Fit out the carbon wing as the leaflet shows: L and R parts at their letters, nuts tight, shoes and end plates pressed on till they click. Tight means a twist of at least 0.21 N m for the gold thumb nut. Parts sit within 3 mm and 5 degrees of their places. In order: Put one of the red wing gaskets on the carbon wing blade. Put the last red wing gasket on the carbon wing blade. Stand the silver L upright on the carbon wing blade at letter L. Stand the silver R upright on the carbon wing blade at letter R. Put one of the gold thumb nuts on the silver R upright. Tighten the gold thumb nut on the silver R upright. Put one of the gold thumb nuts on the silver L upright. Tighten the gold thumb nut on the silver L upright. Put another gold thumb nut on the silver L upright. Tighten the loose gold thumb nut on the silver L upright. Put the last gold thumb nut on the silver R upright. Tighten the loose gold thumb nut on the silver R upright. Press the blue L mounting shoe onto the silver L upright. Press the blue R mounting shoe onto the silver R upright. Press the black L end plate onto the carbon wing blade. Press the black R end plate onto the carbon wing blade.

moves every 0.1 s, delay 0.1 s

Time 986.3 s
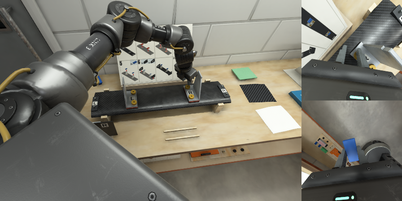C552 R666658251500600500465500406031e648565199 L551643394528594521561500421031e478552365 E536552

L499506487
hold
hold
L499506497
hold
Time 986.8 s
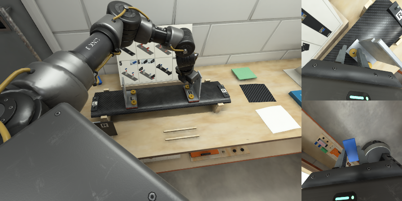C552 R666658251500600500465500406031e648565199 L551643390528594522561500421032e477552365 E536552

L496506497
L491506497
L486506501
L483505508
L486506514
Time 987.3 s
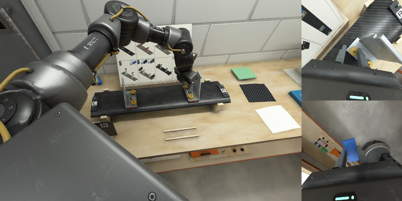C552 R666658251500600500465500406031e648565199 L548643391528594521561499421033e473552367 E536552

L493506517
L501506515
L508506509
L511506501
L513506493
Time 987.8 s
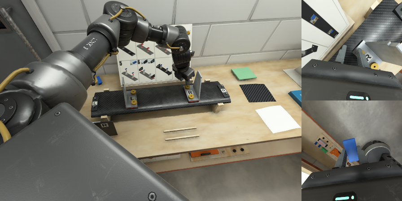C552 R666658251500600500465500406031e648565199 L548643396528594520561499421032e476553366 E536552

L510506487
L505506483
L497506484
L490506490
L485506499
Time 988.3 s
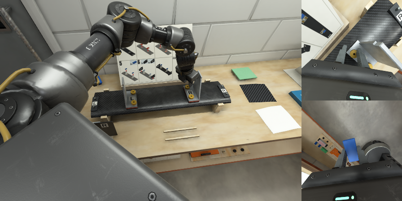C552 R666658251500600500465500406031e648565199 L550643390528594522561500421032e475552366 E536552

L484506508
L486506514
L493506517
L501506514
L508506508
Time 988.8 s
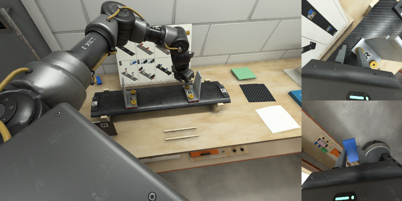C552 R666658251500600500465500406031e648565199 L547643395528594520561499421033e473553366 E536552

L511506501
L513506493e516499496
L510506487e510499497
L505506483
L501506484
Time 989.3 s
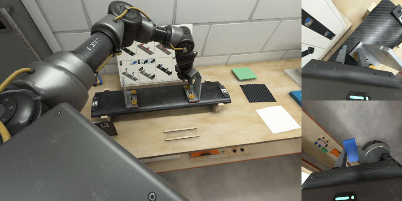C552 R666658251500600500465500406031e648565199 L551643393528594521562500421031e478552365 E536552

L499505490
hold
hold
hold
L499502498499501501510
L499499497
